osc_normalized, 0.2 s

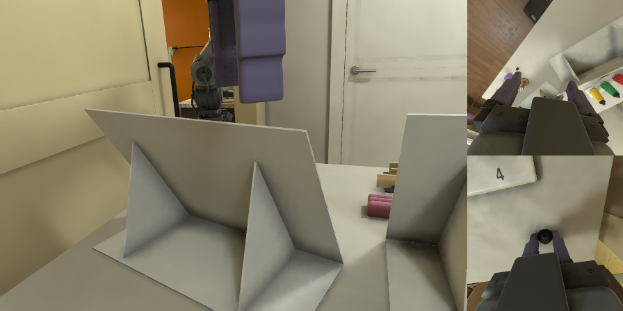R 264 -691 17, 0 0 -100, 84 -55 0, 31. L 319 -26 330, 0 0 -100, 0 -100 0, 94. Base. Camera 382 242 355, -18 -93 -31, -98 21 -6

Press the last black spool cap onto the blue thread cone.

[0.000, 0.000, 0.000, 0.000, 0.000, 0.000, 1.00, 0.000, 0.000, 0.000, 0.000, 0.000, 0.000, -1.00, 0.000, 0.000, 0.000]
